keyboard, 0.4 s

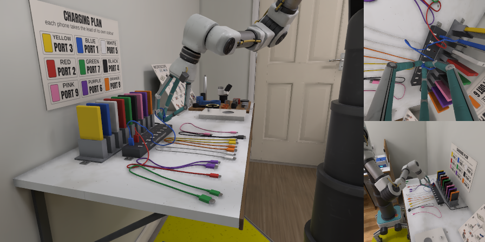R -66 181 764, -41 89 18, -79 -45 42, 1, tips 0 -12 199, 3 3 200, -4 2 200. Base. Camera 286, 0 25 97, 100 2 0

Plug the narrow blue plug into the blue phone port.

> a31 r47 s59 k2 e15 j1 z38 thumb 0 4 -3 index -5 -3 -4 middle 5 -3 -4
